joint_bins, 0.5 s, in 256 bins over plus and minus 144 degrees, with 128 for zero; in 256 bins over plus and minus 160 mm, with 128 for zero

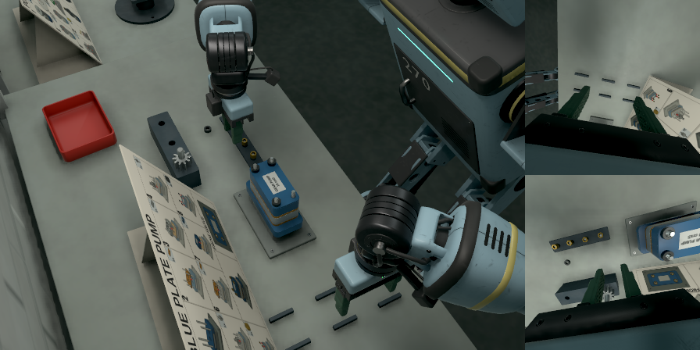R joints 114 31 -84 98 -89 97 -113, 502 -126 146, 0 0 -100, -1 100 0, 30. L joints 120 60 -82 106 97 -102 -42, 473 324 197, 0 0 -100, 100 1 0, 78. Torso joints 431. Base. Camera 775 598 992, -26 -55 -79, -90 44 -1

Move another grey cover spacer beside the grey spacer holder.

130 116 129 121 129 129 133 69 128 128 128 128 128 128 128 181 128 128 128 128
